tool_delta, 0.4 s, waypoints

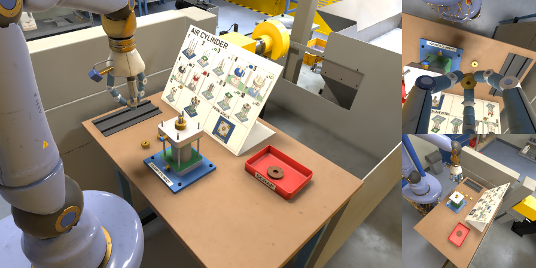R -173 434 656, 0 100 1, -43 -1 90, 21, tips 0 -19 146, 15 9 146, -17 10 146. Base. Camera 646, 2 64 77, 100 -3 0

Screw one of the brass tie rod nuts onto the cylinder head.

R462451499501500500484t500513494i485492492m516490491
